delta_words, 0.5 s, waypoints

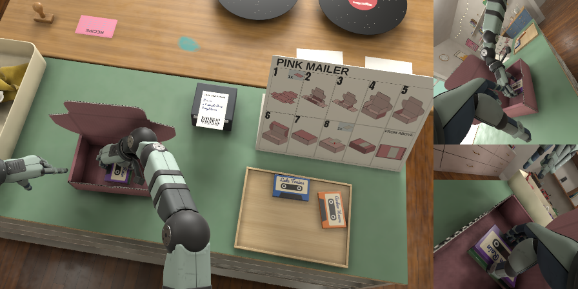R -271 1073 379, 0 100 0, -99 0 11, 58, tips 13 4 104, 17 75 105, 4 75 105, -11 75 102. L -418 962 307, 16 98 7, -90 18 -40, 61, tips 13 11 103, 13 -89 104, 5 -37 62, -8 -33 56. Base. Camera 1100, 1 92 38, 100 -1 0

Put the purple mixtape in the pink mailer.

R right 0 tipaway 0 open 6t501496500i500504500m500503500r500503500 L right 0 close 1t500499500i500500500m500500500r500500500 B500500500
